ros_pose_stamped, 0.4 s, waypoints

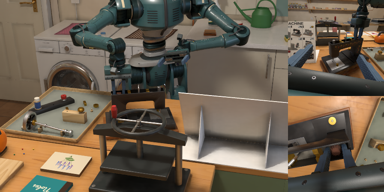R 535 -362 175, 1 0 -100, -20 -98 0, 29. L 414 -74 229, 76 -64 -6, -64 -74 -21, 110. Base. Camera 2088 -742 888, -87 27 -42, 31 95 -3
right_pose: {position: {x: 0.5355, y: -0.3625, z: 0.1754}, orientation: {x: 0.995, y: -0.100, z: 0.003, w: 0.001}}
right_gripper: {position: 0.0286}
left_pose: {position: {x: 0.4139, y: -0.0740, z: 0.2292}, orientation: {x: 0.653, y: -0.322, z: 0.665, w: 0.166}}
left_gripper: {position: 0.1097}
base: {forward: 0.0000, left: 0.0000, turn_left: 0.000}

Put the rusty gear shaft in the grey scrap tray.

right_pose: {position: {x: 0.5354, y: -0.3618, z: 0.2539}, orientation: {x: 0.995, y: -0.100, z: 0.001, w: 0.001}}
right_gripper: {position: 0.0000}
left_pose: {position: {x: 0.4136, y: -0.0739, z: 0.2294}, orientation: {x: 0.654, y: -0.321, z: 0.665, w: 0.167}}
base: {forward: -0.0001, left: 0.0000, turn_left: 0.000}
